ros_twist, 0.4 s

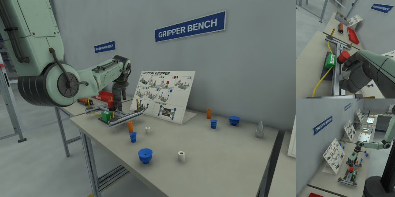R 556 85 950, 1 -1 -100, 81 59 0, 31, tips 19 31 149, 31 81 150, 9 82 150, -13 48 80. Base. Camera -126 -319 1193, 92 31 -26, 30 -95 -7

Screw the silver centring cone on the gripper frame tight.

twist: {linear: {x: -0.001, y: 0.001, z: 0.000}, angular: {x: 0.00, y: 0.02, z: 1.27}}
gripper: {position: 0.031}
thumb: {thumb_x: 0.000, thumb_y: 0.000, thumb_z: 0.000}
index: {index_x: 0.000, index_y: 0.000, index_z: 0.000}
middle: {middle_x: 0.000, middle_y: 0.000, middle_z: 0.000}
ring: {ring_x: 0.000, ring_y: 0.000, ring_z: 0.000}
cmd_vel: {linear: {x: 0.000, y: 0.000}, angular: {z: 0.000}}
